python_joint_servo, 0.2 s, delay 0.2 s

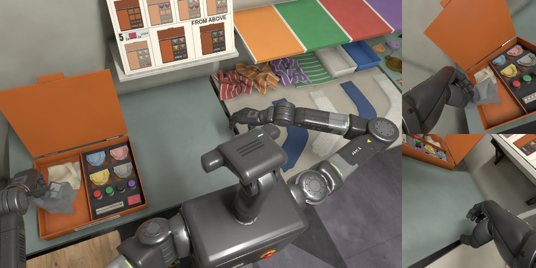R joints 105 79 -104 136 -104 44 -162, 373 -201 932, 8 8 -99, 71 69 11, 45, tips 15 17 125, 21 77 125, 4 77 125, -13 78 122, -28 79 109. L joints 61 121 -53 117 106 -51 3, 316 516 1027, 0 0 -100, -100 -3 0, 0, tips 15 -42 121, 20 -57 124, 4 -54 124, -12 -52 122, -28 -54 109. Torso joints 251. Base. Camera -114 215 1901, 46 -23 -86, -34 -94 7
right.servo_j([1.827, 1.381, -1.818, 2.374, -1.812, 0.766, -2.827])
right.gripper.move(0.045)
right.move_thumb(0.015, 0.017, 0.125)
right.move_index(0.021, 0.077, 0.125)
right.move_middle(0.004, 0.077, 0.125)
right.move_ring(-0.013, 0.078, 0.122)
right.move_little(-0.028, 0.079, 0.109)
left.servo_j([1.062, 2.117, -0.932, 2.040, 1.846, -0.899, 0.057])
left.gripper.move(0.000)
left.move_thumb(0.015, -0.042, 0.121)
left.move_index(0.020, -0.057, 0.124)
left.move_middle(0.004, -0.054, 0.124)
left.move_ring(-0.012, -0.052, 0.122)
left.move_little(-0.028, -0.054, 0.109)
torso.move(0.251)
base.move(0.000, 0.000, 0.000)

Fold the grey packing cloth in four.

right.servo_j([1.818, 1.386, -1.822, 2.371, -1.827, 0.760, -2.822])
right.move_little(-0.027, 0.079, 0.109)
left.servo_j([1.093, 2.171, -0.819, 2.034, 1.944, -1.029, 0.033])
left.move_thumb(0.017, -0.052, 0.118)
left.move_index(0.021, -0.050, 0.122)
left.move_middle(0.004, -0.052, 0.123)
